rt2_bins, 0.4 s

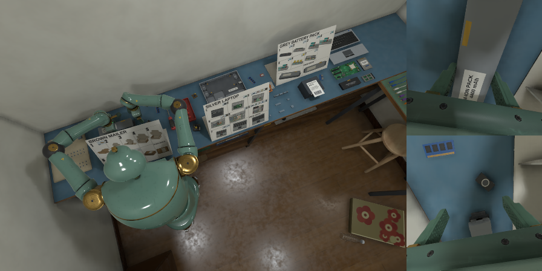R 555 -44 107, 0 0 -100, -100 0 0, 95. L 562 150 39, 10 -1 -99, -99 2 -10, 59. Base. Camera -105 -274 1354, 29 -8 -95, -34 -94 -2

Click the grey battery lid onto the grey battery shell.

0 128 128 128 128 128 128 35 128 127 128 128 132 128 141 128 128 128
